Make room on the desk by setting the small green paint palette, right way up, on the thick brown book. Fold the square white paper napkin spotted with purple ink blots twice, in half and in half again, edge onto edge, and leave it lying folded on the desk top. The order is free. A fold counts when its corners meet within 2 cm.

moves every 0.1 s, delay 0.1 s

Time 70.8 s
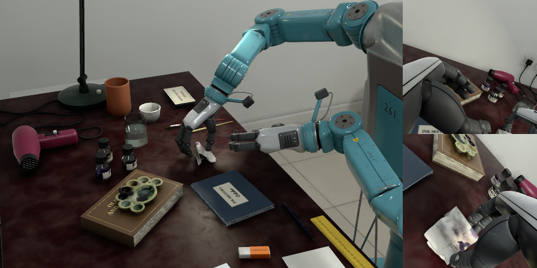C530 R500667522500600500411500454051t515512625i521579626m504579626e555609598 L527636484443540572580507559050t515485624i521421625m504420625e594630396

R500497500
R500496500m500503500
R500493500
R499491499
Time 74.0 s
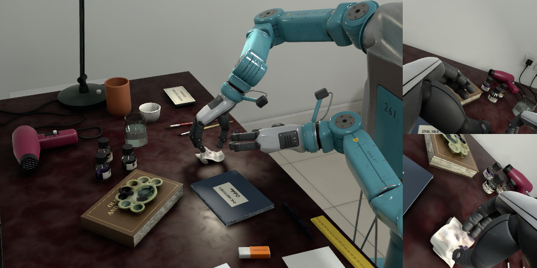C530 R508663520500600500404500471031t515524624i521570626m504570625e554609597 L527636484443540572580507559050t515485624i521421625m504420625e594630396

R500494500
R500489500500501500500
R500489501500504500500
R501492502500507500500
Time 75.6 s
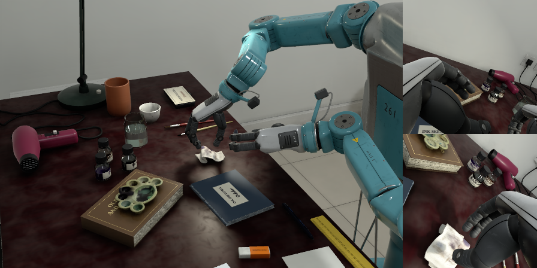C530 R505662519501600500400501494031t515524624i521570626m504570625e550613591 L527636484443540572580507559050t515485624i521421625m504420625e594630396

R499513499
R501512500
R501511500
R501509500
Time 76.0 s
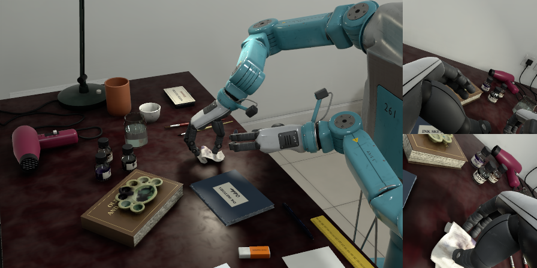C530 R505667519501600500400501494031t515524624i521570626m504570625e550615591 L527636484443540572580507559050t515485624i521421625m504420625e594630396

R500507500
R500504500
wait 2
Rt500498500i500502500m500502500
Rt500491500i500508500m500509500
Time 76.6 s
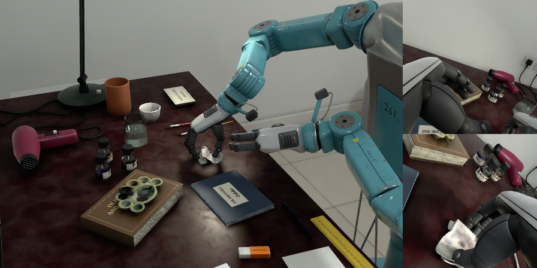C530 R505669518501600500400501494031t515524624i521570626m504570625e550616590 L527636484443540572580507559050t515485624i521421625m504420625e594630396

Rt500484500i500513500m500517500
Rt501481500i500515500m500520500
Rt501484499i500512499m500516499
Rt501489500i500504500m500511500
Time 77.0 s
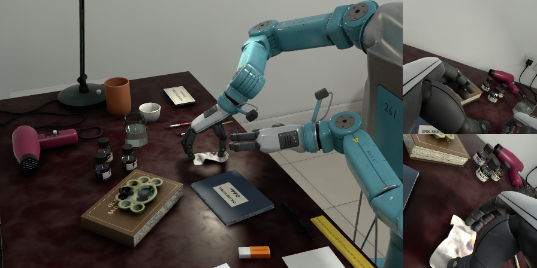C530 R505669518501600500400501494068t515505624i521587625m504588624e550616590 L527636484443540572580507559050t515485624i521421625m504420625e594630396

Rt500496500m500507500
Rt500512500i500494500m500497501
Rt500526499i499487500m500490501
Rt501534496i499481498m500486500
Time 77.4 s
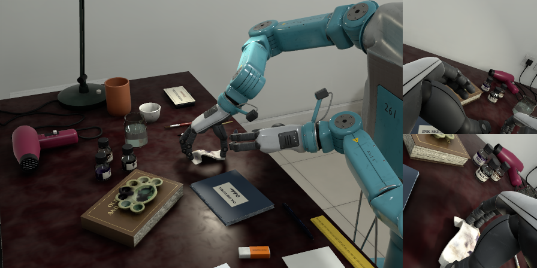C530 R505669518501600500400501494058t516513624i521581625m504589625e550616591 L527636484443540572580507559050t515485624i521421625m504420625e594630396

Rt501526495i499484497m500486499
Rt501512497i500490498m500489499
Rt500500501i500497500m500492500
R500501500t499494503i501501502
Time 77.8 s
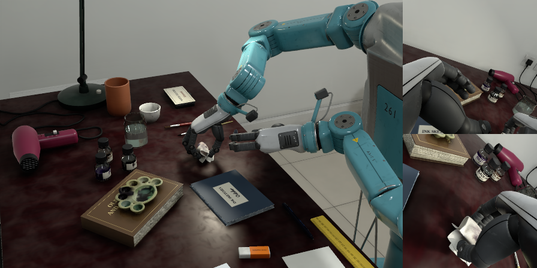C530 R505669518501600500400501494019t517536620i520566623m504575624e550616591 L527636484443540572580507559050t515485624i521421625m504420625e594630396

Rt499493502
Rt499495502m500498501
hold
Rt500498501
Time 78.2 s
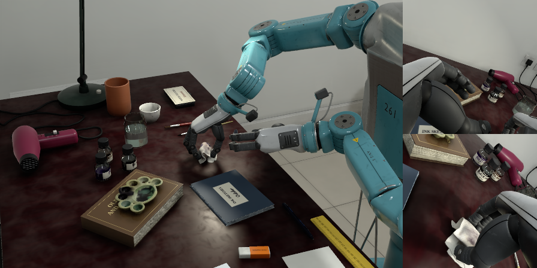C530 R505669518501600500400501494025t516529624i521567625m504570625e550616590 L527636484443540572580507559050t515485624i521421625m504420625e594630396

Rm500499501
hold
Rt500498500
R501500500
R501499500
R500497500
R500496500
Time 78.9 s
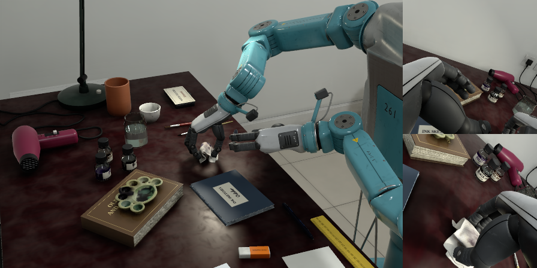C530 R505668518501600500400501494026t515527624i521567625m504570625e550615591 L527636484443540572580507559050t515485624i521421625m504420625e594630396

R500494500t500499501
R500493500
R499493500
R499492500500498500500
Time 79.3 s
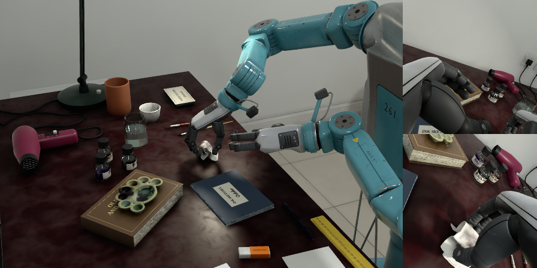C530 R505666518501600500400501494027t515526625i521567625m504570625e550615591 L527636484443540572580507559050t515485624i521421625m504420625e594630396

R499491501500497500500t500501500m500499500
R499491501500496501500
R499491500500495501500
R499492500500496500500
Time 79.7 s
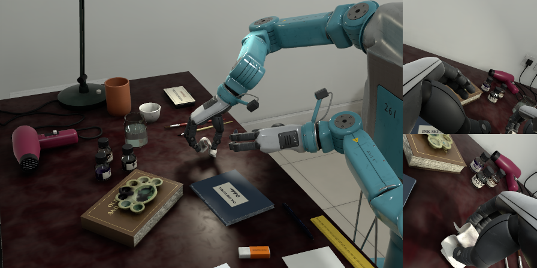C530 R505662519500600500401500489026t515527625i521567625m504569625e551612592 L527636484443540572580507559050t515485624i521421625m504420625e594630396

R499496500500498500500
hold
R500500500
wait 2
R500504500
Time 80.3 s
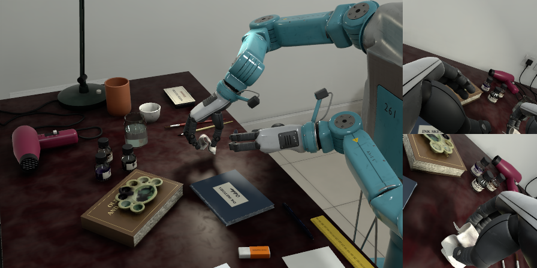C530 R505661519500600500401500487026t515527625i521567625m504569625e551612593 L527636484443540572580507559050t515485624i521421625m504420625e594630396

R500508500e500499500
R500510500
R500510500
R501510500
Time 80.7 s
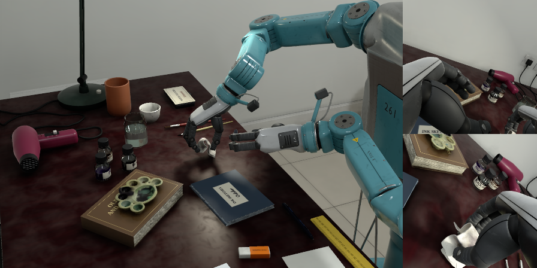C530 R504664519500600500401500487026t515527625i521567625m504569625e551612592 L527636484443540572580507559050t515485624i521421625m504420625e594630396

R500508500
R500505500
hold
hold
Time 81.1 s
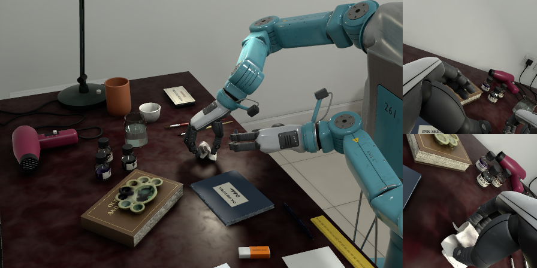C530 R505667519500600500401500487026t515527625i521567625m504569625e551613592 L527636484443540572580507559050t515485624i521421625m504420625e594630396

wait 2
Rt500496500i500504501m500504500
Rt500490500i500510501m500508500
Rt500488500i500511500m500510500
hold
Rm500503500
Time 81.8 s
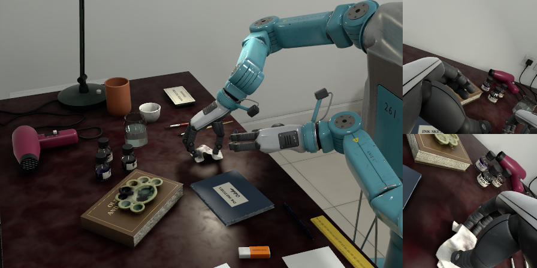C530 R505667519500600500401500487045t515517625i521577626m504578625e551613592 L527636484443540572580507559050t515485624i521421625m504420625e594630396

hold
hold
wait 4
R501499503500499500500t500496500i500504500m500504500
R502498505500497500500
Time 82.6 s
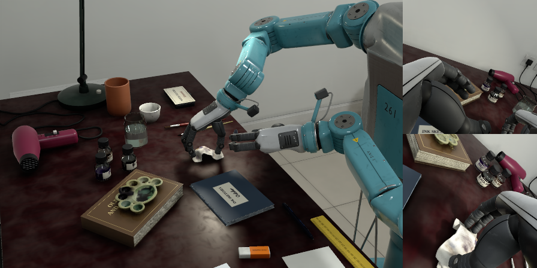C530 R505666519500600500401500487050t515514625i521579625m504579625e551613592 L527636484443540572580507559050t515485624i521421625m504420625e594630396

R502499505500497500500
R501503504500497499500
R501505503
R500506501
